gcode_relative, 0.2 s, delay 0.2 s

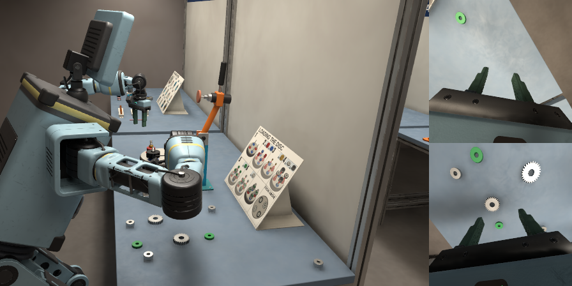R 353 -289 133, 0 0 -100, 33 95 1, 76. L 526 423 193, 0 0 -100, -30 95 0, 52. Base. Camera -208 -1250 719, 55 77 -32, 82 -56 6

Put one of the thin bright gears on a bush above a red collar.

T1 G91 G1 X-1.0 Y-4.1 Z-27.2
